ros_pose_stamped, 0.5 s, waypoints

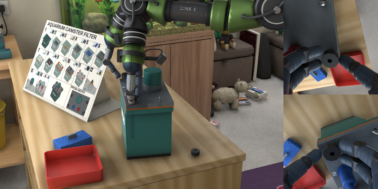R 722 -87 210, -11 6 -99, -99 11 12, 26, tips 0 -22 145, 12 21 146, -12 21 146. L 695 86 210, 4 -12 -99, 11 99 -12, 25, tips 0 21 145, 12 -21 146, -12 -20 146. Base. Camera 666 1128 672, 0 -92 -40, -100 0 -2
right_pose: {position: {x: 0.7218, y: -0.0871, z: 0.2104}, orientation: {x: 0.664, y: -0.745, z: -0.061, w: 0.021}}
right_gripper: {position: 0.0259}
right_thumb: {thumb_x: 0.0000, thumb_y: -0.0222, thumb_z: 0.1447}
right_index: {index_x: 0.0115, index_y: 0.0208, index_z: 0.1459}
right_middle: {middle_x: -0.0115, middle_y: 0.0207, middle_z: 0.1463}
left_pose: {position: {x: 0.6948, y: 0.0863, z: 0.2100}, orientation: {x: 0.054, y: 0.996, z: -0.059, w: 0.025}}
left_gripper: {position: 0.0246}
left_thumb: {thumb_x: 0.0000, thumb_y: 0.0211, thumb_z: 0.1445}
left_index: {index_x: 0.0115, index_y: -0.0208, index_z: 0.1461}
left_middle: {middle_x: -0.0115, middle_y: -0.0205, middle_z: 0.1462}
base: {forward: 0.0000, left: 0.0000, turn_left: 0.000}

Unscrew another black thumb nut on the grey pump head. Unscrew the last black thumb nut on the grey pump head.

right_pose: {position: {x: 0.7179, y: -0.0874, z: 0.2078}, orientation: {x: 0.294, y: -0.953, z: -0.070, w: -0.002}}
right_gripper: {position: 0.0339}
right_thumb: {thumb_x: 0.0000, thumb_y: -0.0263, thumb_z: 0.1456}
right_index: {index_x: 0.0115, index_y: 0.0253, index_z: 0.1469}
right_middle: {middle_x: -0.0115, middle_y: 0.0254, middle_z: 0.1463}
left_pose: {position: {x: 0.6961, y: 0.0850, z: 0.2090}, orientation: {x: 0.543, y: 0.837, z: -0.063, w: -0.012}}
left_gripper: {position: 0.0340}
left_thumb: {thumb_x: 0.0000, thumb_y: 0.0261, thumb_z: 0.1455}
left_index: {index_x: 0.0115, index_y: -0.0240, index_z: 0.1460}
left_middle: {middle_x: -0.0115, middle_y: -0.0251, middle_z: 0.1472}
base: {forward: 0.0001, left: -0.0002, turn_left: 0.000}
